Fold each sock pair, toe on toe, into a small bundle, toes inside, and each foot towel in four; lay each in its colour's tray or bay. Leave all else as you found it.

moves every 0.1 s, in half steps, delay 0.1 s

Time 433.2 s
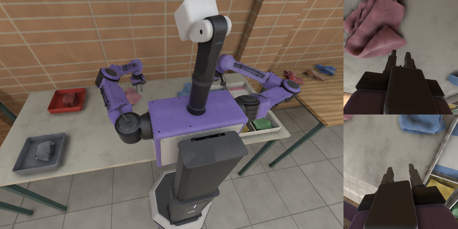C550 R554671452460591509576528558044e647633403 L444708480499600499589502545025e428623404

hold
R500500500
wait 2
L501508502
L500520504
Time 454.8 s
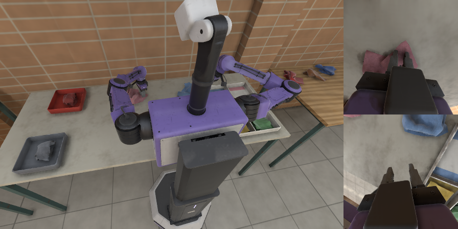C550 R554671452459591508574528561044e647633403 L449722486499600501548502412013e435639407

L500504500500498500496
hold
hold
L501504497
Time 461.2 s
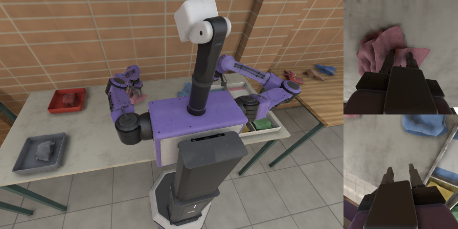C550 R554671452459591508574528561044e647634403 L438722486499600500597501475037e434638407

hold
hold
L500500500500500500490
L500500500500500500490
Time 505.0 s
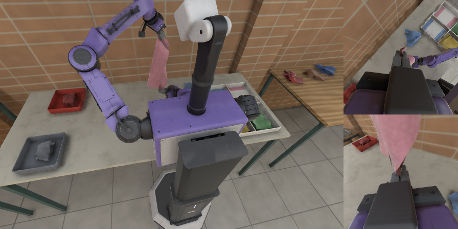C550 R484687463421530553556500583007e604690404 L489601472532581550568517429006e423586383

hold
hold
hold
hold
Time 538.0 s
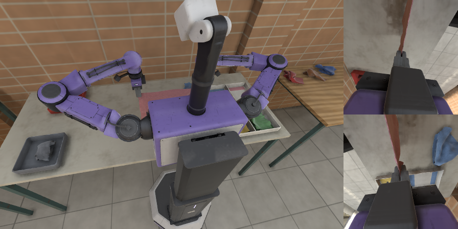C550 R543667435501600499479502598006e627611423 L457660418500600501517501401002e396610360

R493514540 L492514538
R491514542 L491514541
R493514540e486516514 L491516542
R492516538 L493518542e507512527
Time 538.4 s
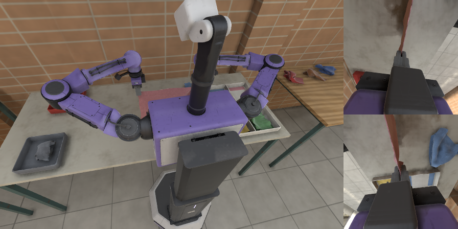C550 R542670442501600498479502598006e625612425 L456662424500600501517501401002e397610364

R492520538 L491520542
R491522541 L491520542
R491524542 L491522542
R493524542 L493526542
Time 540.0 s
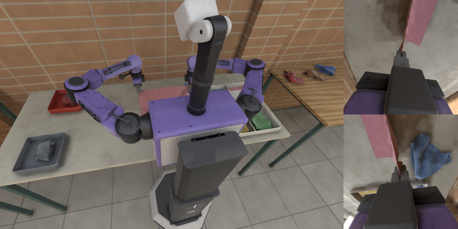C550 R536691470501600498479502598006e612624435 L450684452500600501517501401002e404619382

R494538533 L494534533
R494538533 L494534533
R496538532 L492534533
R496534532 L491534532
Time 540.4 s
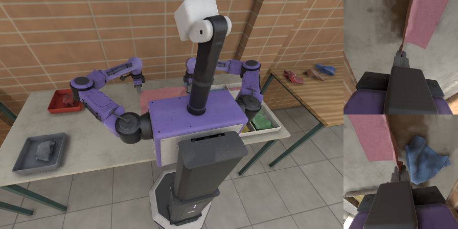C550 R535698475501600498479502598006e608627437 L449690458500600501517501401002e407622386

R495528526e483520507 L493528525
R496518521e485516506 L496520517
R496508512e493510503 L497512508
Re496504502
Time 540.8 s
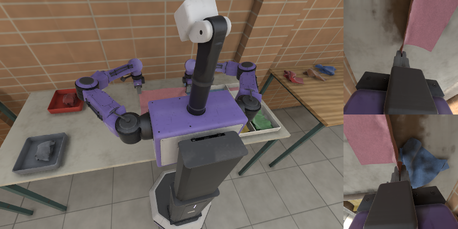C550 R534703480501600498479502598006e605631438 L448696463500600501517501401002e409625389

hold
hold
hold
R501502493504500500500 L501502493504500500500
R501504487510500503500 L500506485509500501500
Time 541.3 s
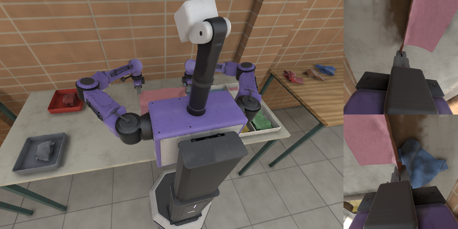C550 R534704481501600499479501598006e605631438 L448696463500600502517502401002e409626389

R500506478514500503500 L501508476512500504500
R500504474514500503500 L499508472514500503500
R499504472514500503500 L500510470514500503500
R501506471514500503500 L500512470513500501500
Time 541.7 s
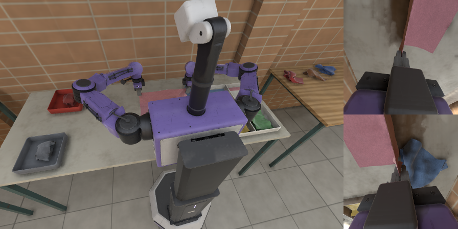C550 R534704478500600506479494598006e608631437 L448697460498600508517508402002e406625386

R499508472514500503500 L500512470514500503500
R499510472514500503500 L502512469514500503500
R499510472514500503500e518508492 L502512469514500503500e477510466
R501510471514500503500 L502514469514500503500e481512469
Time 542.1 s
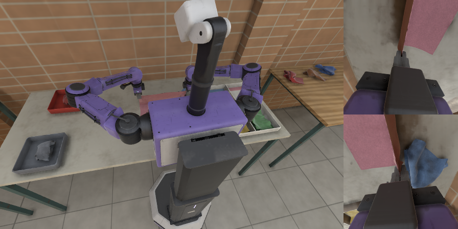C550 R534706473498599514480486597006e612630435 L448699455497599517517517403002e402626380

R499512472514500503500 L501516471514500503500e480514467
R499514472517500504500 L500518470514500503500
R500512474517500504500 L502518469514500503500
R500512474517500504500 L502518467514500503500
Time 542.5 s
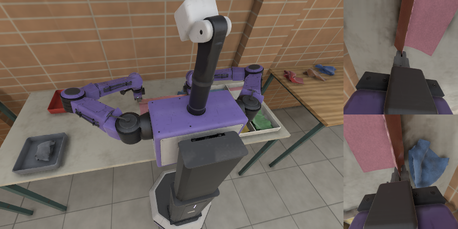C550 R534708468496597523480477595006e615632434 L448702450495597525516526405002e398628374

R503514475517500504500 L504518468514500503500
R504514472517500504500 L502518469514500503500
R504514472517500504500 L503522471512500502500
R503514471516500502500 L503524471512500502500
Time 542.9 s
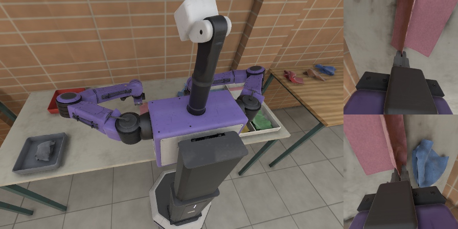C550 R534710464494594533481466592006e617633433 L449705444493594533516534407002e396630368

R502514473516500502500 L503524471512500502500
R500514474517500504500 L501524471512500504500
R501514476517500504500 L502524473514500503500
R502514478517500504500e504526494 L503522475514500503500
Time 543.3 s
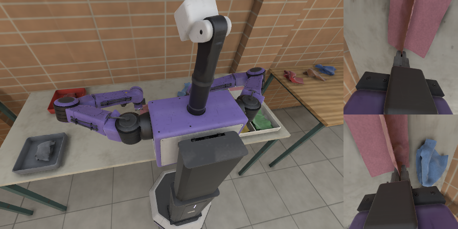C550 R535713459492590542481457588006e618635432 L449709439492591540515541410002e394632364

R502514478519500503500e503522497 L501520476514500503500
R502512478517500504500e500524496 L501520476512500504500
R501512476516500502500 L501520476510500503500
R503510477513500501500 L503520477510500503500
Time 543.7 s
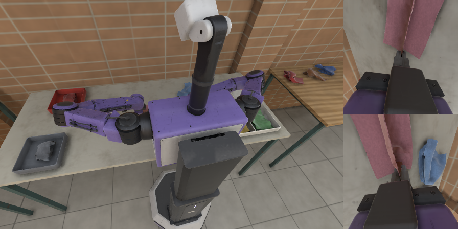C550 R535715455490585552483447583006e619638431 L450713435490588547514548414002e393635360

R503512477512500502500 L504518479509500501500
R502512478512500502500 L506520478509500501500
R502510480512500504500 L504518479509500501500
R502508480512500504500 L503516481510500503500
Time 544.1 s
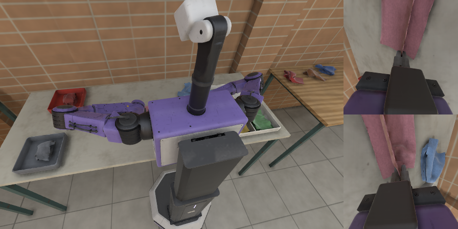C550 R535717451490581558483441579006e619642431 L450717431490585552514553416002e392637358

R503506486510500503500 L501512487510500503500
R500504489510500503500 L503508490507500501500
L502504495504500500500
hold
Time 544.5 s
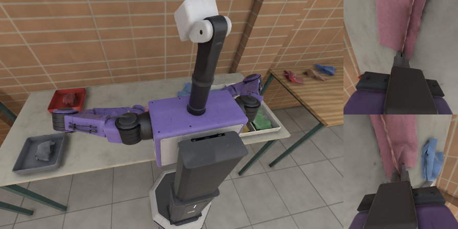C550 R536718448488577563484436575006e618644431 L451719428489582556513558419002e392639356

hold
hold
hold
hold
hold
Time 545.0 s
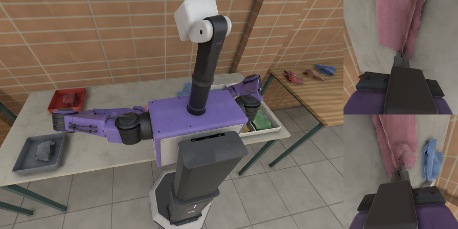C550 R535718448488576564485435574006e618645431 L451719428489581557513558420002e392639356

R501496502500500500504 L500496500500500500514
R503492501500500500514 L501494502500500500518
R503490501 L501492502
R503492501 L499492503
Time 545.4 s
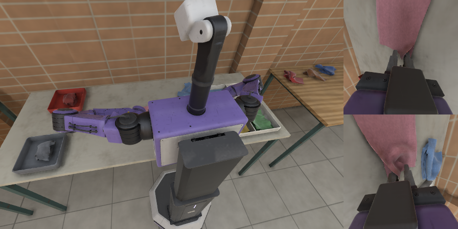C550 R536718448488576564485435574020e619644430 L451719428489581557513558420020e392639356

R507494501 L494494500
R512498502 L488494498
R520498502 L478496494
R528498504500500500504 L472496490500500500504
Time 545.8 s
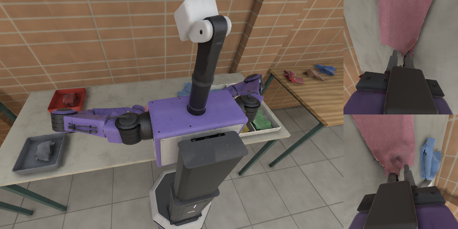C550 R537717448488576564485435574020e620643430 L450718428489581557513558420020e392638355

R534496503 L468496490
R538494504 L465494488
R540490503 L463490489
R543486504 L461488488
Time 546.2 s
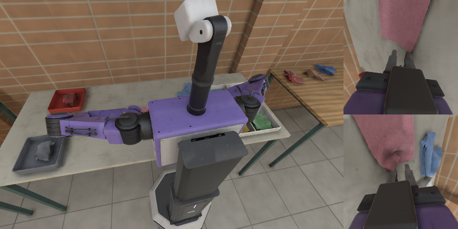C550 R542716449488576564485435574024e625641427 L445717426489581557513558420024e391637348

R536484504e542488465 L463484489
R528482504500500500505 L464484491500500500503
R514480503493506503500 L471478492497498499500
R503476501484514504500 L474474495492494497503
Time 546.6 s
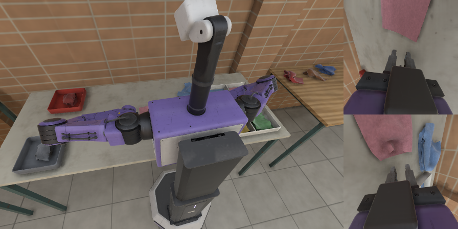C550 R548713449488576564485435574029e632639421 L438714424489581557513558420027e390635338

R492470501479520507500 L477468497490492496500
R486468502476522505500 L477464497489492494503
R479462502477522507500 L479460496489494494500
R477458501477522507504 L480456498489494494500
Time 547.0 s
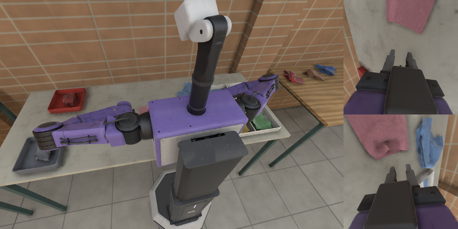C550 R548709450491582557494443582029e632636421 L434709423489584552518554417033e391634333

R472456501477522507500 L480454499489492494500
R470454501477522507500 L480452499489492494505
R468454502477522507500e472476522 L481452497489492494500e501496491
R470456500477522507504 L485454495489494494503
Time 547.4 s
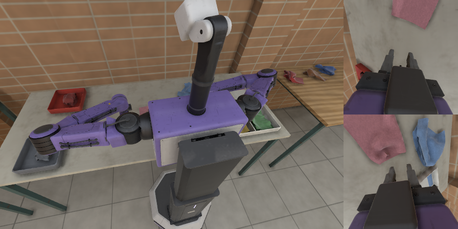C550 R543701450494589546508455589033e628631425 L430701423490588546523547415038e391633329

R471460499474522506500 L487456495489492494500
R471464499475522508503 L488458498489492494503
R476470499475520508500 L488466498489492494500
R480476499477520507500 L493472499489494494500
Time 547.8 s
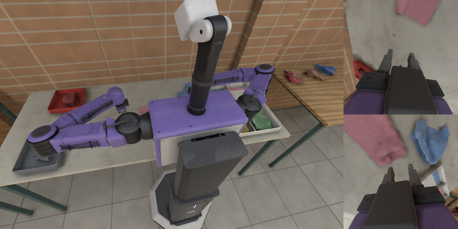C550 R538693450496595532524470592040e623625429 L427693422492592539530540413044e391632328

R488484498484514504500 L497484497492496497500
L499492498
L500498500
hold
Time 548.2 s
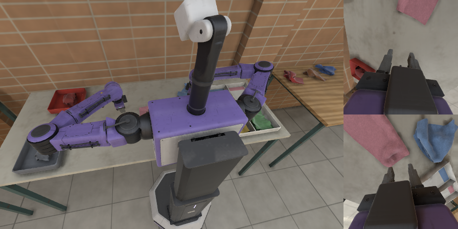C550 R536690450495597524532479593040e621624430 L427690422493593535532535412044e391631329

hold
R487506499496514502500
R471512499494526502500
R456518499491536504500e443498530
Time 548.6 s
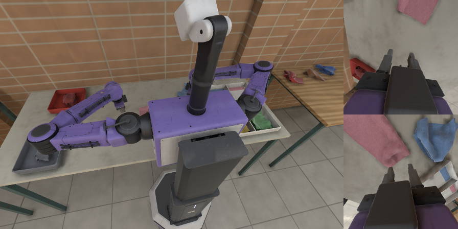C550 R535691450496597523536480591040e621624430 L427690422493593535532535412044e391631329

R447520498491538504500e439504531
R442522496491540504500e430504531
R439522493491540504500e425500529
R439522493491540504500e424504525
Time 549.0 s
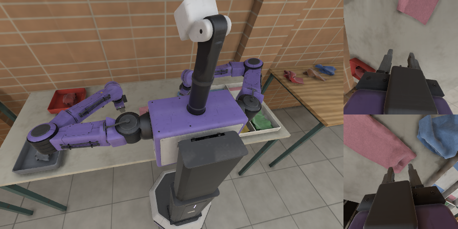C550 R526695450499598518556486581040e610624436 L427690422493593535532535412044e391631329

R437522494491540504500
R437522494491540504500
R435522494492538506500
R437524494492538506500e433512510
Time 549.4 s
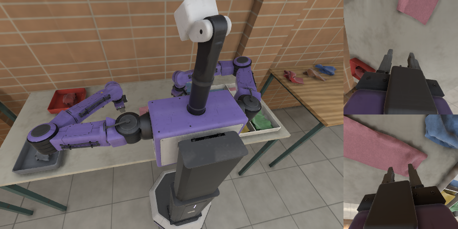C550 R514699449501599512575491566040e597624440 L427690422493593535532535412044e391631329

R437526494492540506500e434518508
R441528494491540504500e441516505
R446528494491540504500e447518502
R453530496491538504500
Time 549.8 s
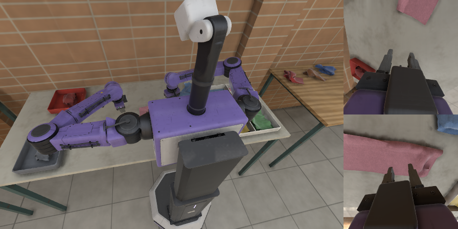C550 R504703448501600506589496546040e585626441 L427690422493593535532535412044e391631329

R459530495492538506500
R467530494492540506500
R474528495492538506500
R482528499494526502500e484518498
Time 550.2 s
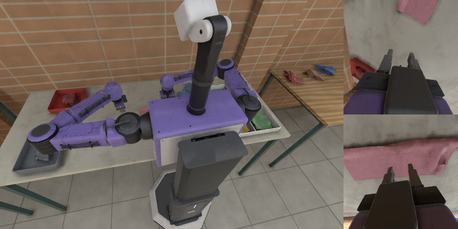C550 R496709447499600500598501521040e576629441 L427690422493593535532535412044e391631329

R489532500e488522498
R491532499e488524498
R493532499
R495532498
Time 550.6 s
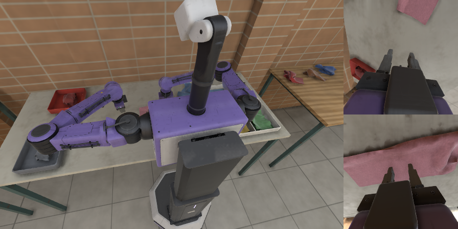C550 R495714447499600499599501515040e574632441 L427690422493593535532535412044e391631329

R496532500
R496526502
R497522499
R498516501
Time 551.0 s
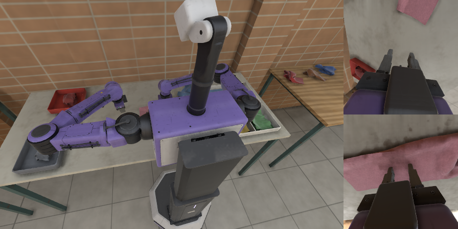C550 R494719447499600499599501516040e572635441 L427690422493593535532535412044e391632329

R500512500
R500508500
R500504500
hold
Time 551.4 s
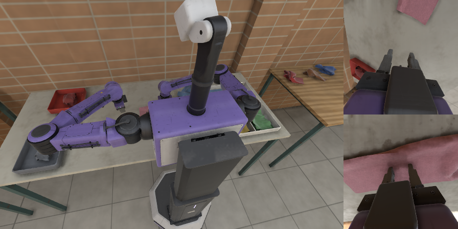C550 R494721447499600499599501516040e572637440 L427690422493593535532535412044e391632329

R500502500500500500492
hold
hold
hold
R500502500500500500495
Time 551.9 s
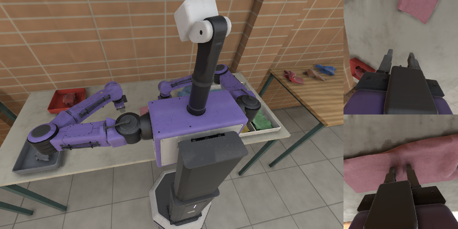C550 R494721447499600499599501516033e572637440 L427690422493593535532535412044e391632329

hold
R500504500500500500494 L500500500
hold
R502504499500500500494
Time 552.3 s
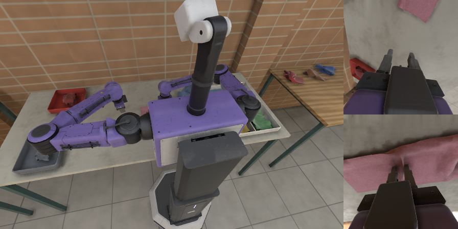C550 R493721447499600499599502516022e571637440 L427690422493593535532535412044e391632329

hold
R503502501498500501494
hold
hold
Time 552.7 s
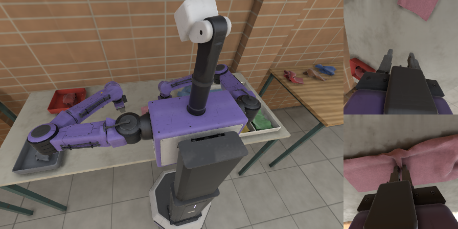C550 R494721447498600499599502516011e572636440 L427690422493593535532535412044e391632329

R500504500
R500504500500502500496
hold
hold
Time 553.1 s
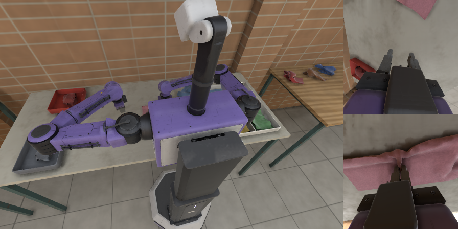C550 R493721447498600499599502516008e572637440 L427690422493593535532535412044e391632329

R502504499499500498500
hold
hold
hold
hold
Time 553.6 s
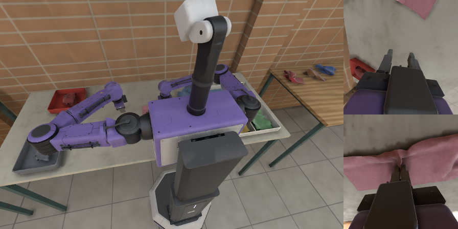C550 R494721447498600499599502515008e572636440 L427690422493593535532535412044e391632329

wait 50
R502498499e506508500
R502490499e504502500
R502484499
R500478500
R500474500
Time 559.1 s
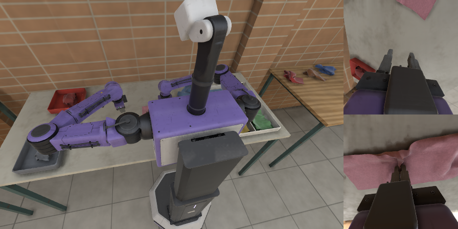C550 R494720447499600499599502515006e572636440 L427690422493593535532535412044e391631329

R500472500
R501470502
R503468501
R501466502
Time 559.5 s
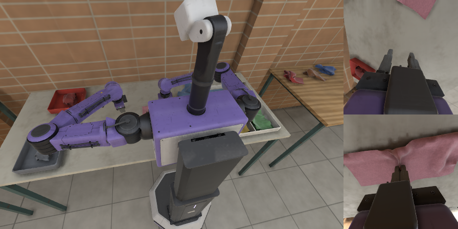C550 R494715446499600499599502515005e573633441 L427690422493593535532535412044e391631329

R502466499e507486501
R501462497
R501456497
R499446498
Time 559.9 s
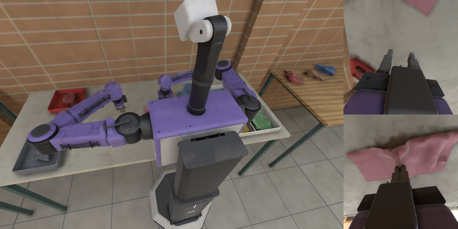C550 R494709447499600499599502515005e574630441 L427690422493593535532535412044e391632329

R497438499e508466499
R497432499e504468498
R497428499e507464497
R498424501e505460496
